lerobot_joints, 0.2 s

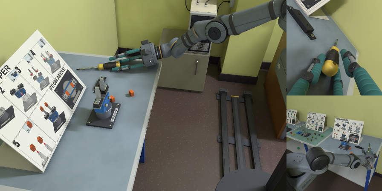R joints 70 -43 116 22 105 58 -69, 768 -265 25, 94 25 -23, 23 6 97, 42. Torso joints 825. Base. Camera 436 707 733, 15 -73 -67, -98 -19 -1
{"j1.pos": 70.4, "j2.pos": -43.3, "j3.pos": 116.1, "j4.pos": 22.3, "j5.pos": 105.1, "j6.pos": 57.5, "j7.pos": -69.2, "grip.pos": 33, "t1.pos": 824.7, "forward.pos": 0.0, "left.pos": 0.0, "turn_left.pos": 0.0}

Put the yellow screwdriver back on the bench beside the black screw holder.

{"j1.pos": 70.9, "j2.pos": -43.9, "j3.pos": 115.4, "j4.pos": 23.0, "j5.pos": 104.6, "j6.pos": 57.0, "j7.pos": -68.6, "grip.pos": 38, "t1.pos": 824.7, "forward.pos": 0.0, "left.pos": -0.1, "turn_left.pos": 0.0}
